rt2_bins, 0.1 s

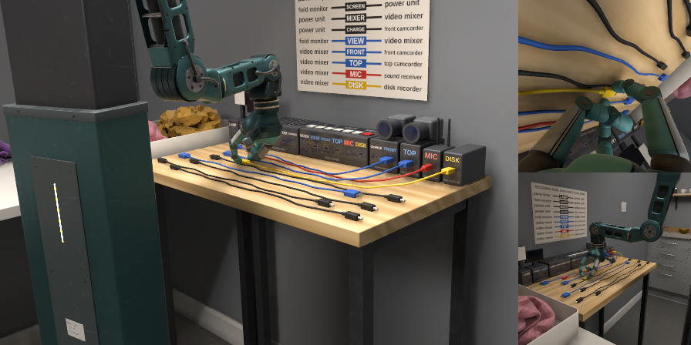R 418 47 11, 16 55 -82, 22 79 58, 32, tips 0 30 106, 19 11 152, -19 11 152. Base. Camera -724 -786 355, 79 55 -26, 56 -83 -5

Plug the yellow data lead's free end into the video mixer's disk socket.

0 128 128 128 128 128 128 200 128 128 128 128 128 128 128 128 128 128 128 128
